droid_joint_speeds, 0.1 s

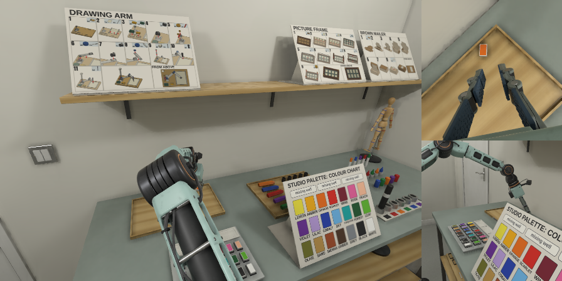R joints -19 55 -38 70 25 36 15, 766 -82 90, 43 -25 -87, -49 -87 1, 28. Torso joints 343. Base. Camera 7 105 666, 87 -30 -39, -33 -95 0

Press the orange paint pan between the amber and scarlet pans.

[0.18, 0.73, -0.37, -1.29, -0.02, 0.80, 1.04, 0.79, 0.000, 0.000, 0.000, 0.00]
